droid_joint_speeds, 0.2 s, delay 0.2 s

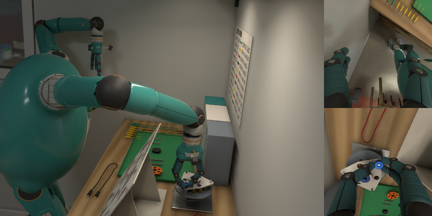R joints 99 99 -104 102 -78 68 30, 409 -470 100, 0 0 -100, -98 18 0, 12, tips 0 -15 145, 12 15 147, -12 14 146. L joints 88 123 -51 132 -55 96 -53, 253 375 299, 0 0 -100, 0 -100 0, 126, tips 0 75 145, 12 -74 147, -12 -74 147. Torso joints 468. Base. Camera -59 -1386 691, 35 88 -31, 94 -34 7

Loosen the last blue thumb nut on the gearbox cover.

[-0.12, 0.02, 0.16, 0.04, -0.03, 0.04, -2.06, 1.00, 0.000, 0.000, 0.000, 0.000, 0.000, 0.000, 0.000, 0.000, 0.000, 0.00, 0.00, 0.00, 0.00, 0.00, 0.00, 0.00, 0.00, 0.000, 0.000, 0.000, 0.000, 0.000, 0.000, 0.000, 0.000, 0.000, -0.001, 0.000, 0.000, 0.00]
